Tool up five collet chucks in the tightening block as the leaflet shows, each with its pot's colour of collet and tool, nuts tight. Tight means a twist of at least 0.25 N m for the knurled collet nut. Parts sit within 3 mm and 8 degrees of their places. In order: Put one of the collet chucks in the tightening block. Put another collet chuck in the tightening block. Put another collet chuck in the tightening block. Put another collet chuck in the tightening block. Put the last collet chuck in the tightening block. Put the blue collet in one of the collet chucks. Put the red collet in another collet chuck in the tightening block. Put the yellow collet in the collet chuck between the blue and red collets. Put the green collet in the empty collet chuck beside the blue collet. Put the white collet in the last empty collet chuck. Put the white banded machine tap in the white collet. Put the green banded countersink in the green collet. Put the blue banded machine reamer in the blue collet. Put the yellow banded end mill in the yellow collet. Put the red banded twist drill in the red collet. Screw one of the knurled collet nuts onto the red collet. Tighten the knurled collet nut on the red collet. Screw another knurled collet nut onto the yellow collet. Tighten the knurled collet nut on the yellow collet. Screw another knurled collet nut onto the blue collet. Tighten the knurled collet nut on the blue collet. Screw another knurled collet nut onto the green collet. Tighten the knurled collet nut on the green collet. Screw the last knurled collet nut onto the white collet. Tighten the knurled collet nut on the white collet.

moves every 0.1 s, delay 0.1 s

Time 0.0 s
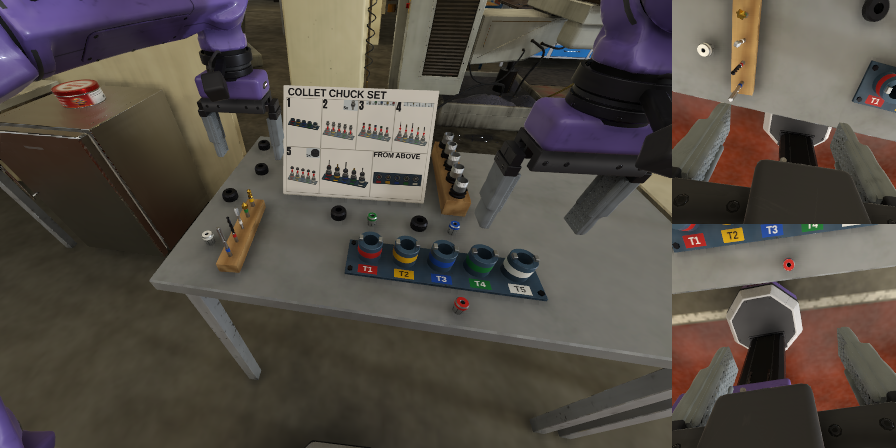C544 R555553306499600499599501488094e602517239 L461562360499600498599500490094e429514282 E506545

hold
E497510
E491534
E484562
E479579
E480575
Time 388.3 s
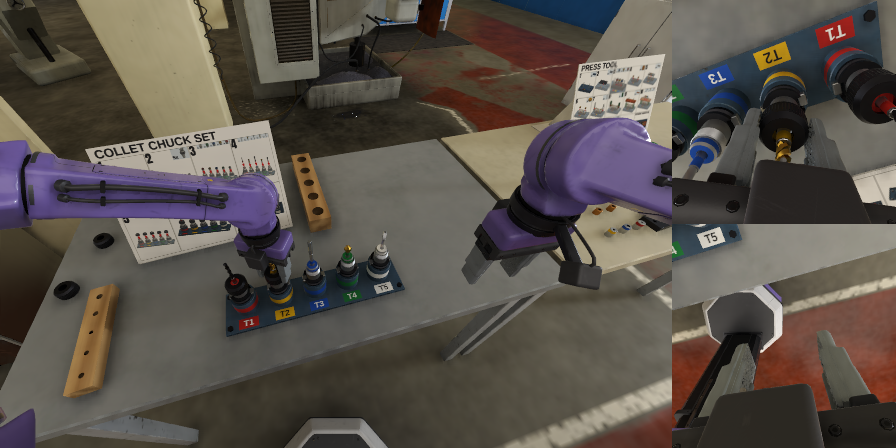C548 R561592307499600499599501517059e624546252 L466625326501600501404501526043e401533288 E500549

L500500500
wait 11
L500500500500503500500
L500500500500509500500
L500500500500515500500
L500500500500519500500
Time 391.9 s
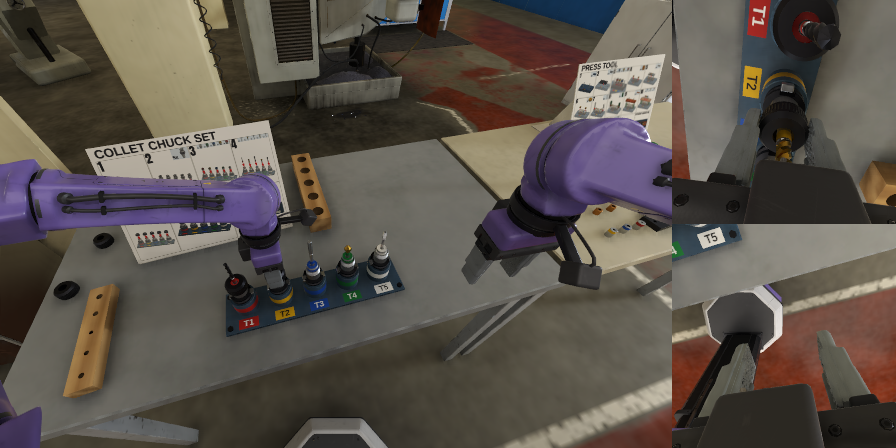C548 R561593307499600499599501517059e624546252 L465625326501600499474501597043e396543290 E500549

L499500500500503499500
L500500500500509499500
L500500500500515500500
L500500500500519500500
L500500500500520500500
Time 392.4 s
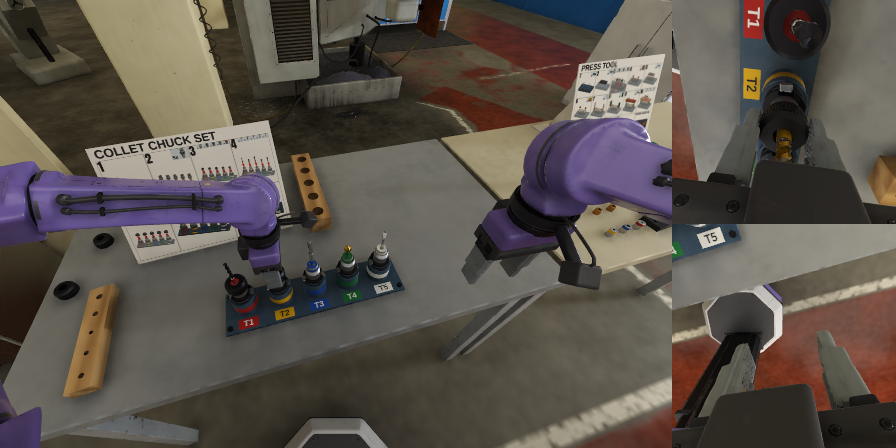C548 R561593307499600499599501517059e624546252 L465625326502600499483501599043e395543290 E500549

L500500500500519500500
L500500500500516500500
L499500500500513499500
L499500500500512499500
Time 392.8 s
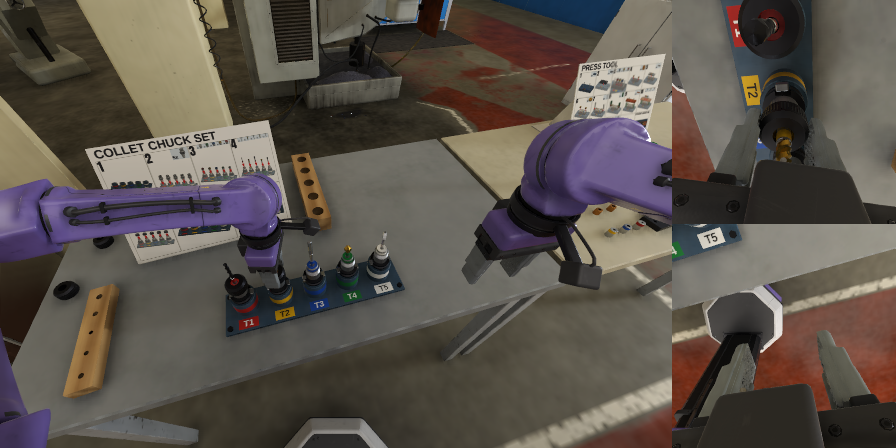C548 R561592307499600499599501517059e624546252 L465625326501600499501501600043e392553292 E500549

L499500501500512500500
L499500501500512500506
L499500501500512500500
L500500500500511500506
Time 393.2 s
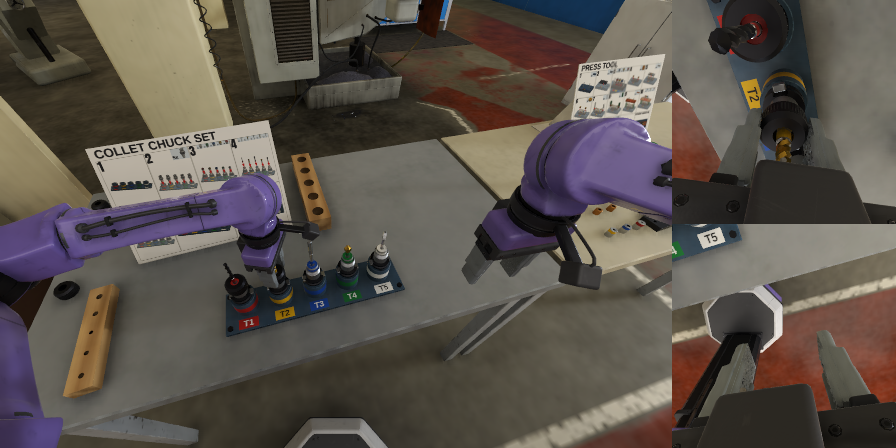C548 R561592307499600499599501517059e624546252 L465625326501600499515501599041e389567293 E500549

L500500500500510500500
hold
hold
hold
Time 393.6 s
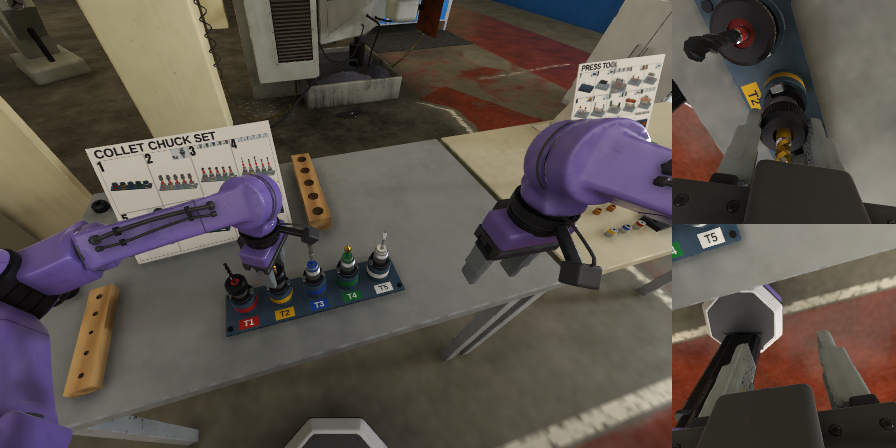C548 R561593307499600499599501517059e624546252 L465625326501600499526501597041e389578293 E500549

hold
hold
L500500500500500500524
hold
hold
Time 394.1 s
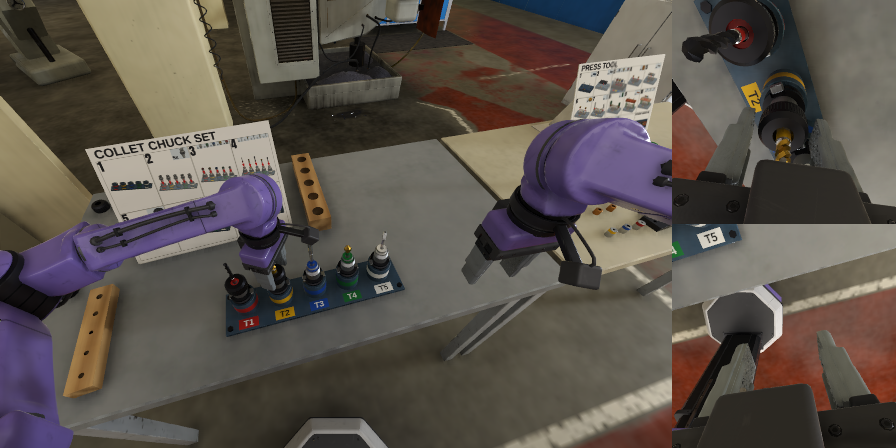C548 R561593307499600499599501517059e624546252 L465625326501600499526501597064e389579293 E500549

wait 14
L500500500500494500500
L500500500500482500500
L500500500500470500500
L500500500500462500500
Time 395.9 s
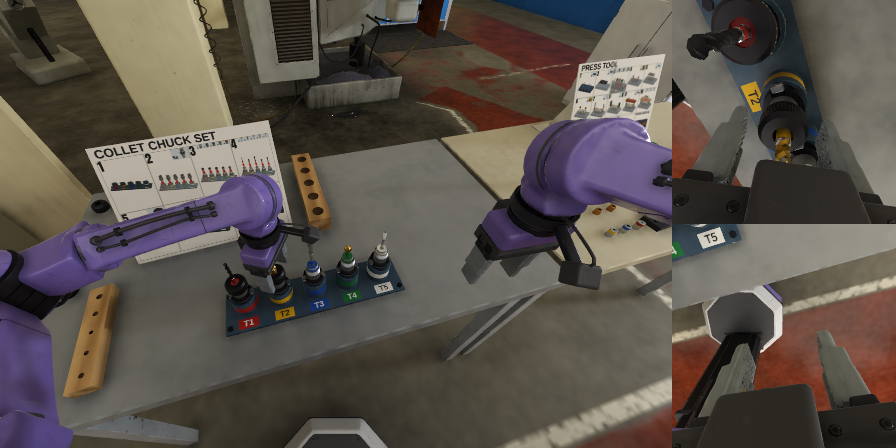C548 R561593307499600499599501517059e624546252 L465625326501600499521501598065e389578293 E500549

L499500500500458500500
L499500500500457500500
L500499500500457500500
L500499500500457500500
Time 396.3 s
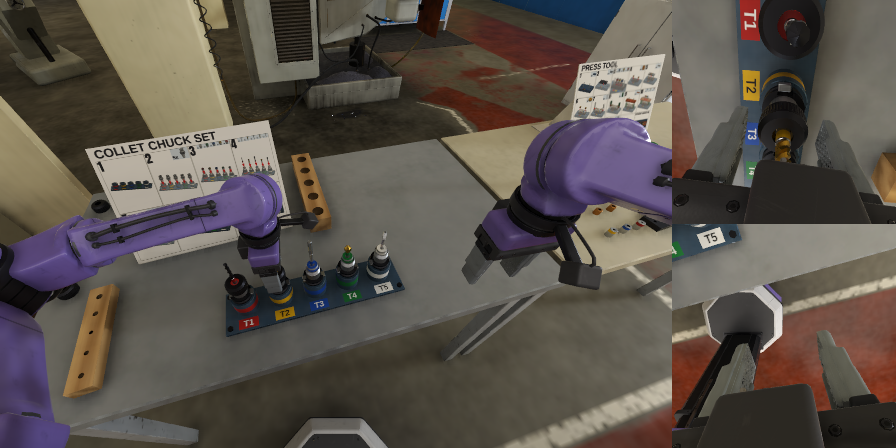C548 R561593307499600499599501517059e624546252 L465625326501600500479501598065e389574293 E500549

L501500499500457500500
L500500499500457500500
L500500499500457500500
L500499500500457500500
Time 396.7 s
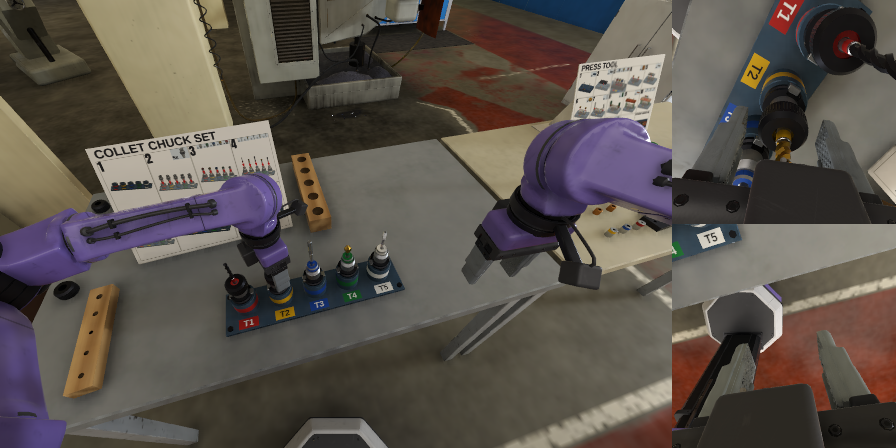C548 R561593307499600499599501517059e624546252 L465625326501600500437501578065e389570293 E500549

L500500500500457500500
L500500500500457501500
L500500500500457500500
L500499500500457500500
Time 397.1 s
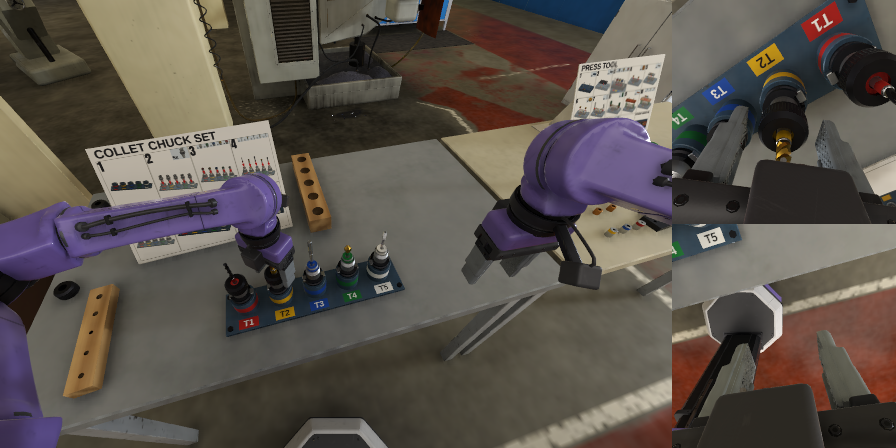C548 R561593307499600499599501517059e624546252 L466625325501600501409501542065e389566293 E500549

L500500500500456500500
L500500500500456500500
L500500500500457501500
L500499500500457500500
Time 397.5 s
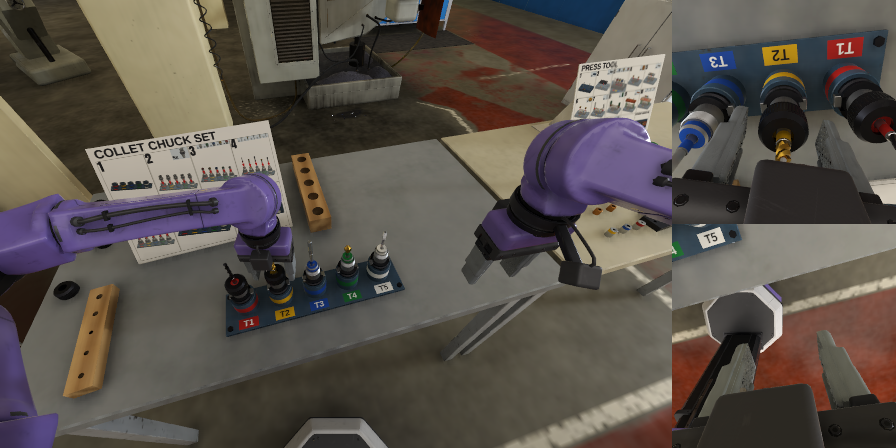C548 R561593307499600499599501517059e624546252 L466625325500600501400500502065e390561293 E500549

L500499500500457500500
L500500500500457500500
L500500500500457500500
L500500500500457501500
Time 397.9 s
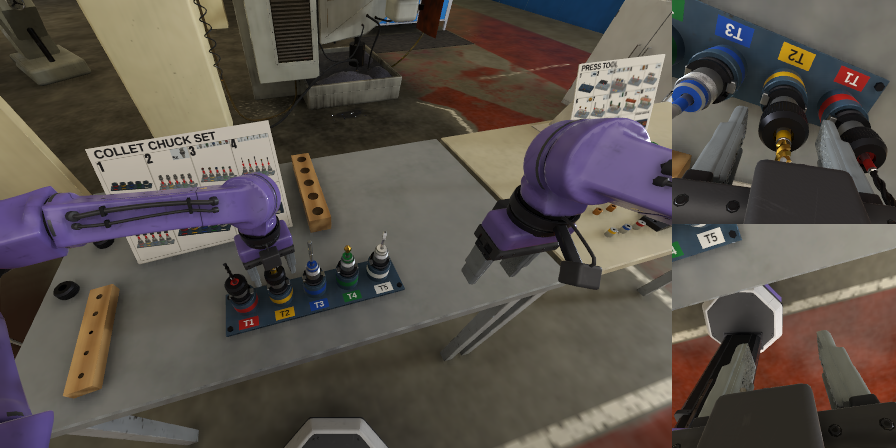C548 R561593307499600499599501517059e624546252 L466625325500600501412500452065e390556292 E500549

L500500500500457500500
L500500500500457500500
L500500500500457500500
L500499499500463500500
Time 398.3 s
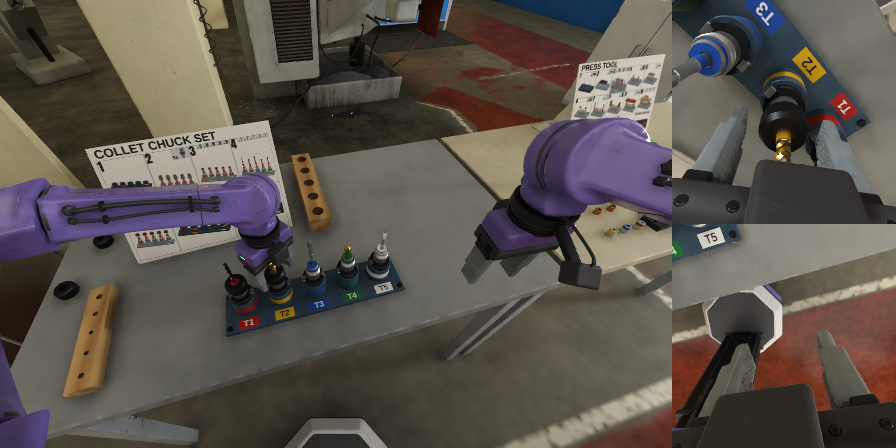C548 R561593307499600499599501517059e624546252 L466625326499600501443500418065e392552292 E500549

L500499499500475500500
L500499500500487500500
L500500500
hold
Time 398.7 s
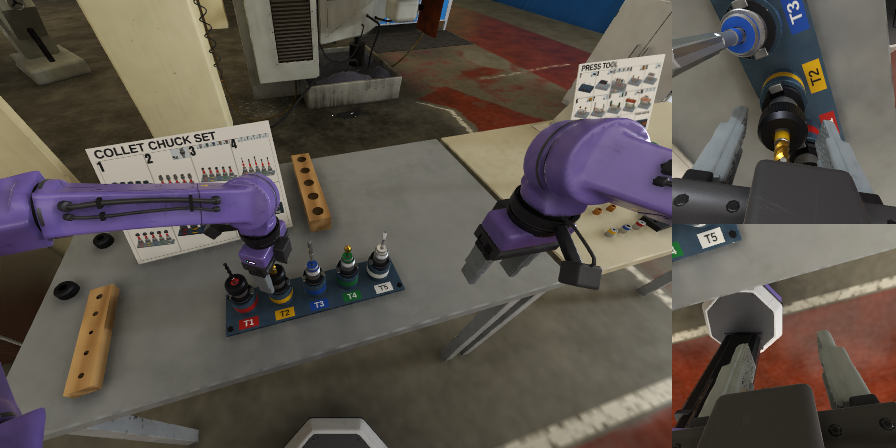C548 R561593307499600499599501517059e624546252 L467625326499600501473500404065e393548291 E500549

hold
hold
hold
L500500499500500500496
hold
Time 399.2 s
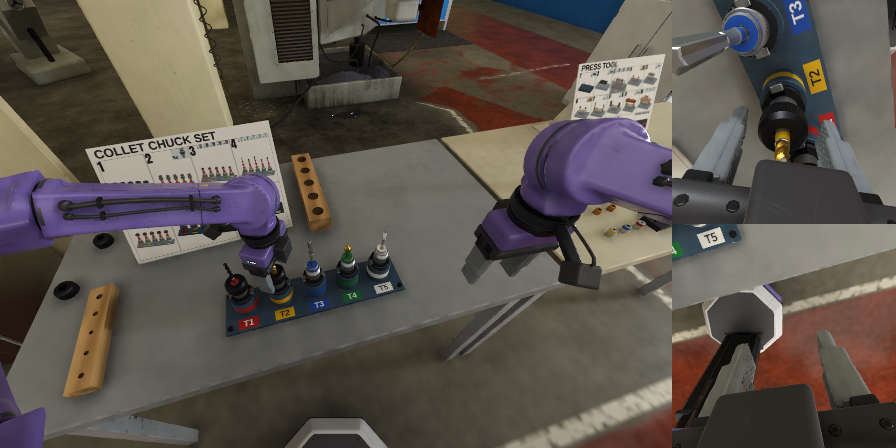C548 R561593307499600499599501517059e624546252 L467625326499600500474500403065e393548291 E500549

L500500499500500500496
L500500500500500500496
L500500500500500500496
L499500501500500500496
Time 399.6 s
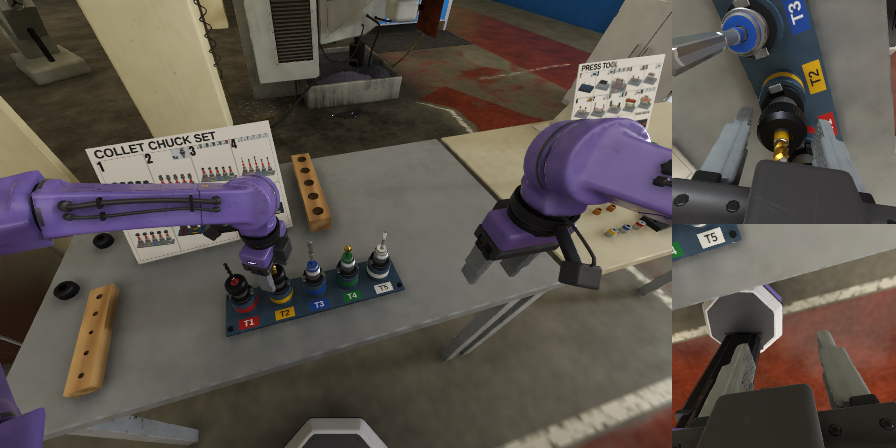C548 R561593307499600499599501517059e624546252 L467625326499600500474500403055e393548291 E500549

L499500500500500500496
L499500500500500500496
L500500500500500500496
L500499500500500500496
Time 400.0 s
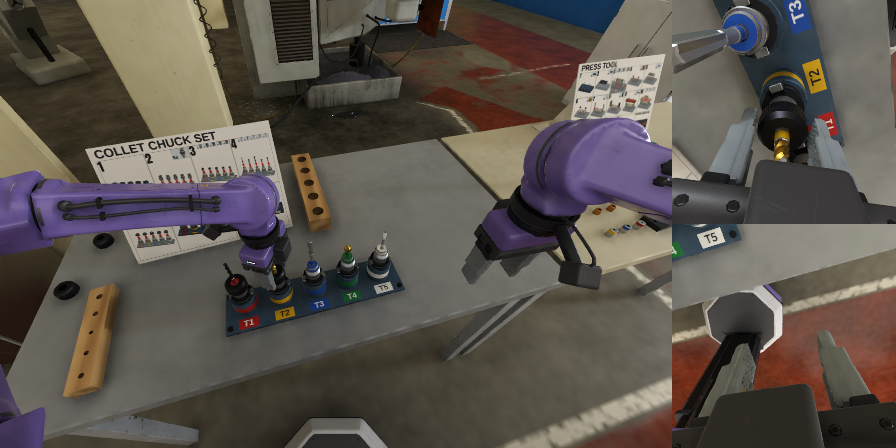C548 R561593307499600499599501517059e624546252 L466625326499600500474500403047e393548291 E500549

L500499500500500500496
L500500500500500500496
L500500500500500500496
L500500500500500500496
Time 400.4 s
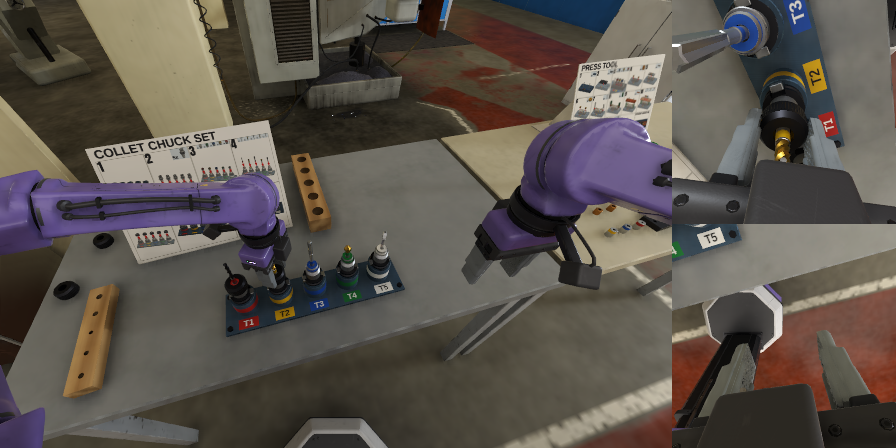C548 R561593307499600499599501517059e624546252 L466625326499600500474500403041e393548291 E500549

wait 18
L500500500500507500500
L500500500500523500500
L500500500500539500500
L500500500500550500500
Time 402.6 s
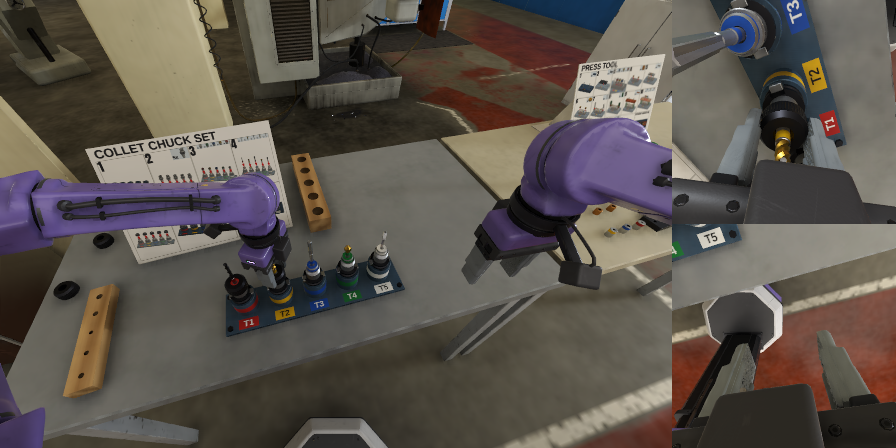C548 R561593307499600499599501517059e624546252 L466625326499600501468500405041e393548291 E500549

L500500500500554500500
L500500500500555500500
L500500500500555500500
L500500500500556500500
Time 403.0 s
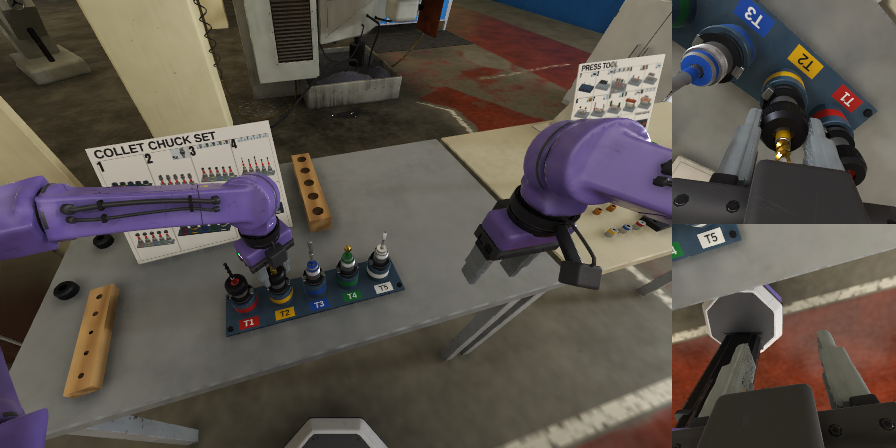C548 R561593307499600499599501517059e624546252 L466625325499600501428500430041e392551291 E500549

L500500500500556500500
L500500500500556500500
L500500500500556500500
L500500500500556500500
